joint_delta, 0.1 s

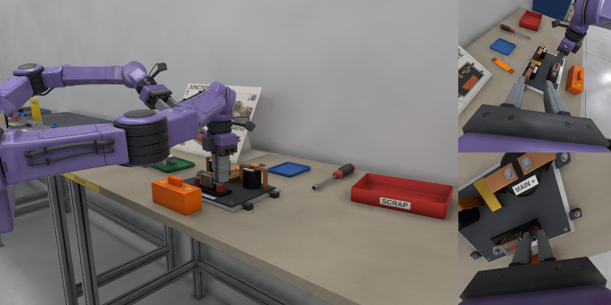R joints 92 12 95 56 -52 -118 -100, 619 -69 65, 0 0 -100, 7 -100 0, 17. L joints 129 61 56 98 128 50 -54, 597 195 206, 44 -69 -58, -84 -54 1, 40. Torso joints 675. Base. Camera 187 -936 381, 45 86 -25, 88 -47 -2

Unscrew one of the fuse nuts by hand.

R531499443496534537831500 B500500500
